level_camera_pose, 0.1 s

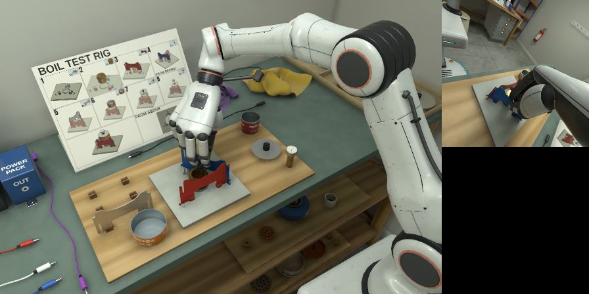R -46 683 687, -3 100 -5, -38 -5 -92, 0, tips 21 57 176, 33 76 177, 9 74 178, -14 61 79, -31 60 73. Base. Camera 1629, 0 68 73, 100 0 0
R489671422497600495462495408000t500500500i500500500m500500500r500500500l500500500 B500500500

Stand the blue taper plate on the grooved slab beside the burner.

Rt500499500l501500500
